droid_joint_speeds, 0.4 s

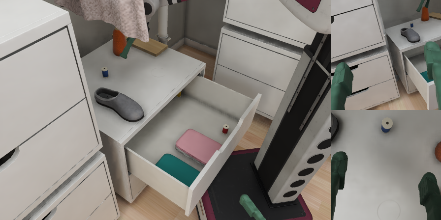R joints 12 38 50 -136 42 -7, 459 -460 389, 44 -14 -89, -29 -96 0, 100. L joints -11 43 61 141 -82 62, 299 326 484, 53 -84 -7, -84 -54 3, 100. Torso joints 746. Camera 461 520 1020, -12 -69 -72, -99 15 1

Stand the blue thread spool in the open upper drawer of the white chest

[-0.09, 0.16, 0.44, -0.04, 0.31, 0.28, 0.00, -0.01, 0.01, 0.02, 0.01, 0.01, 0.01, 0.00, -0.084]
